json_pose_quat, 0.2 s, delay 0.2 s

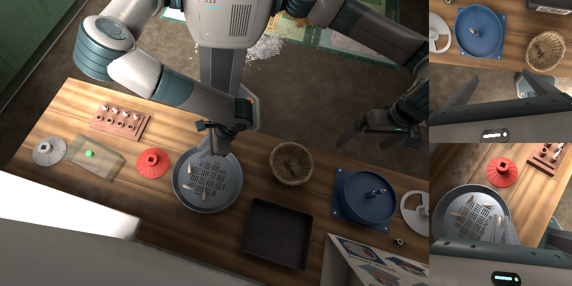R 527 -62 55, 4 -39 -92, -99 -11 0, 21. L 521 433 158, 0 0 -100, 0 -100 0, 128. Base. Camera 847 -25 851, -40 1 -91, -4 100 2
{"right": {"position": [0.527, -0.062, 0.055], "rotation": [0.135, 0.729, -0.655, 0.148], "gripper": 0.021}, "left": {"position": [0.521, 0.433, 0.158], "rotation": [0.001, 1.000, 0.000, -0.001], "gripper": 0.128}, "base": [0.000, 0.000, 0.000]}

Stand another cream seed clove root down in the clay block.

{"right": {"position": [0.527, -0.062, 0.052], "rotation": [0.139, 0.723, -0.659, 0.152]}, "left": {"rotation": [0.000, 1.000, 0.000, -0.001]}}
